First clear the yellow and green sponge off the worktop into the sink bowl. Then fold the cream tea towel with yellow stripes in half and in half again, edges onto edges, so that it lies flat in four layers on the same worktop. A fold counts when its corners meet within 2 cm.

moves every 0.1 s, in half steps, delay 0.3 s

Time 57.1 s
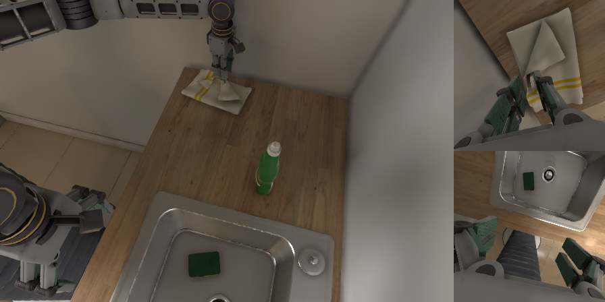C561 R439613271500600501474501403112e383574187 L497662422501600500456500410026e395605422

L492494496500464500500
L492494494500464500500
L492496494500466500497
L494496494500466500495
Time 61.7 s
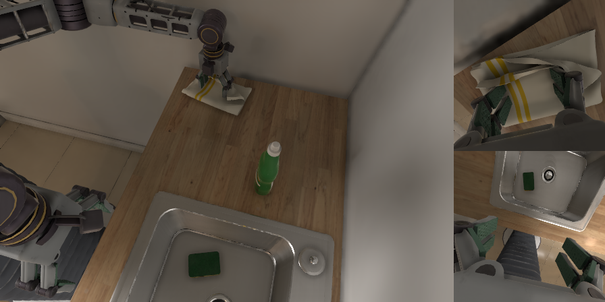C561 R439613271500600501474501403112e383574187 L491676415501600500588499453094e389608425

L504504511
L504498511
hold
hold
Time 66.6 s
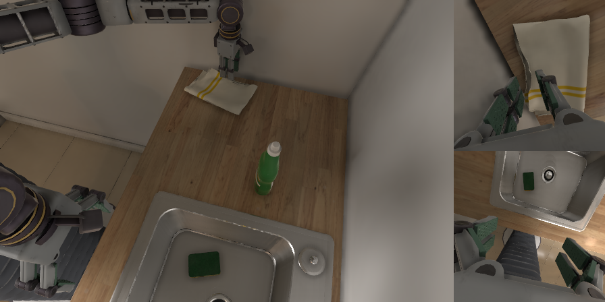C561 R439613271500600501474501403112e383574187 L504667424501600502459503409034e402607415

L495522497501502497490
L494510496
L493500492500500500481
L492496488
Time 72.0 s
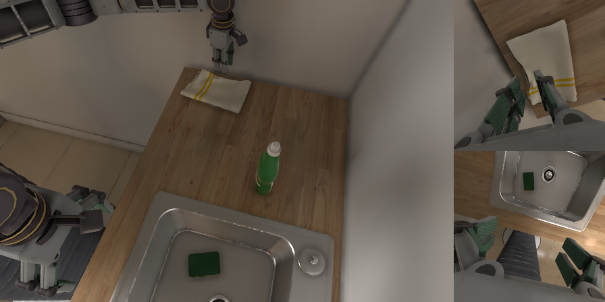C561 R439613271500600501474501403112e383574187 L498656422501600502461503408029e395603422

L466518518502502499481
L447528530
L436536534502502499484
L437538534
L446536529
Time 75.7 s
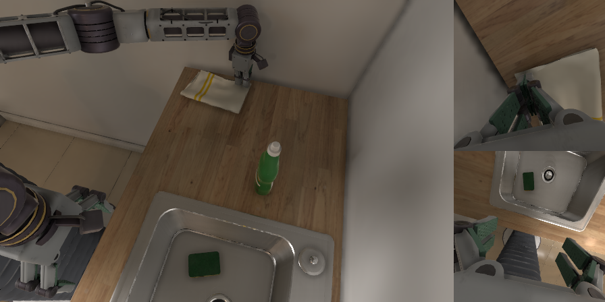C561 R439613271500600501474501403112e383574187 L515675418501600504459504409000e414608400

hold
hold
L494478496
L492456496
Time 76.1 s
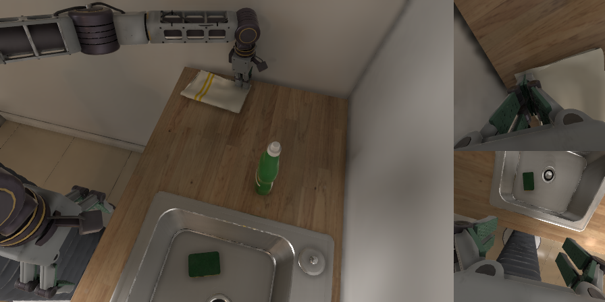C561 R439613270500600501474501403112e383574187 L515675418502600504459505409000e414609400

L488440496
L479438494500500500520
L473448494498498501500
L469464496498498501539
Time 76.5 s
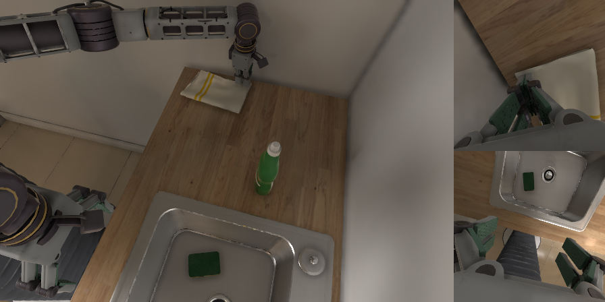C561 R439613271500600501474501403112e383574187 L515670417502600504459505409000e413608401

L465472495498496501500
L460474494496496501532
L458474495496496501500e472492530
L456474496498496501530e474490530
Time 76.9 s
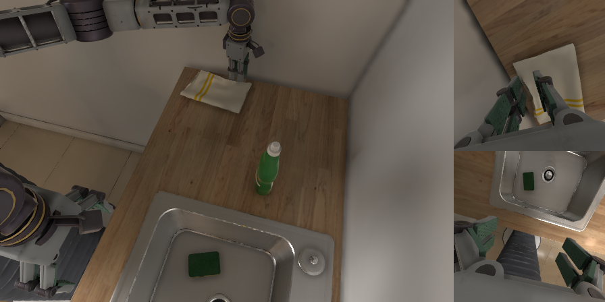C561 R439613271500600501474501403112e383574187 L510661417502600504460505408036e408606409

L456474494499496503500e475490525
L456474494497496503530
L458476495496496501500
L458476495496496501527
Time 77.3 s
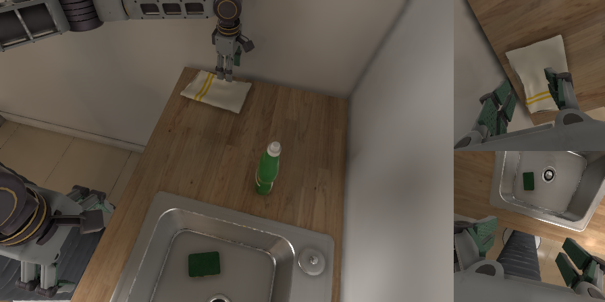C561 R439613271500600501474501403112e383574187 L500655416502600503463503407077e398604420

L460476494496496501500
L465478497498496501500
L478486499
hold
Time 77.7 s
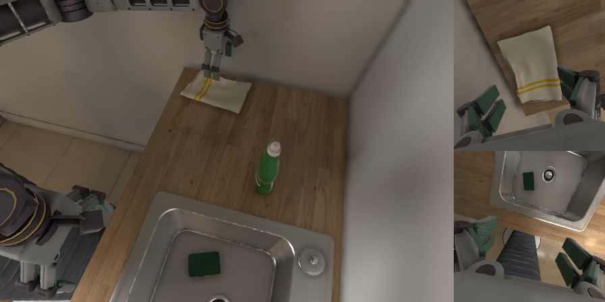C561 R439613271500600501474501403112e383574187 L492650415501600501466501406112e391601426

L497496497
hold
hold
hold
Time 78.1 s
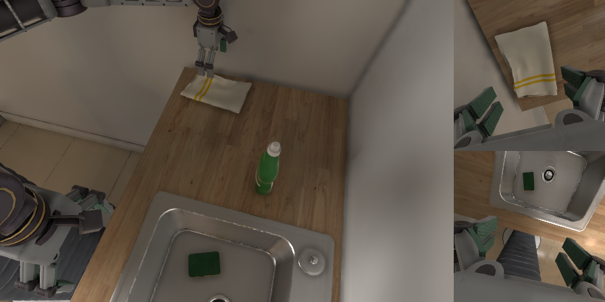C561 R439613271500600501474501403112e383574187 L489649414501600500467501406112e389600427

hold
hold
hold
hold
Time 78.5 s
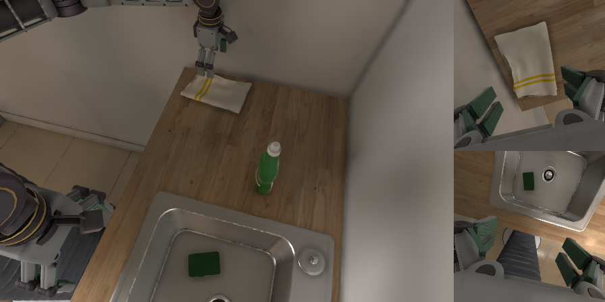C561 R439613271500600501474501403112e383574187 L489649415501600500467500406112e389600427

hold
hold
hold
hold
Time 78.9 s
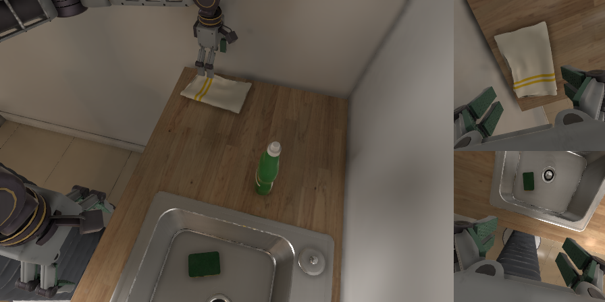C561 R439613271500600501474501403112e383574187 L489649414501600500467500406112e389600427

hold
hold
hold
hold
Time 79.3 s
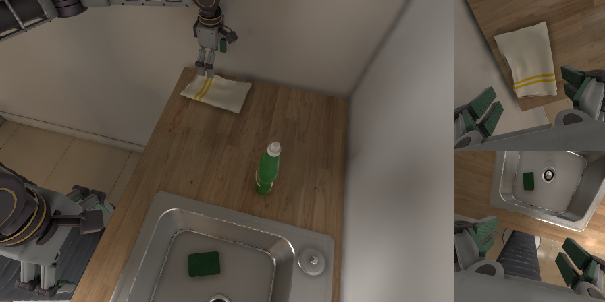C561 R439613271500600501474501403112e383574187 L489649414501600500467500406112e389600427

done
